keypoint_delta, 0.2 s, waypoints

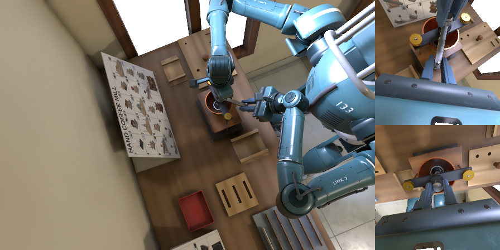R 24 1017 437, 0 100 0, -40 0 91, 24. L 113 1045 403, -67 70 24, 33 0 94, 16. Base. Camera 1241, -8 95 31, 100 9 0

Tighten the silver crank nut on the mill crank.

R500501500493500502507500497 L500500500500500500500500500 B500500500
